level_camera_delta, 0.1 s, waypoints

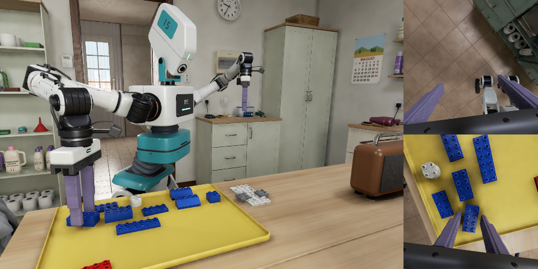R -274 287 530, 0 100 0, -3 0 -100, 46. L 232 98 1343, 0 100 -1, -17 -1 -99, 128. Base. Camera 315, 0 18 98, 100 -1 0

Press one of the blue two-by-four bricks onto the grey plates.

R500500500500500500462 B501500500
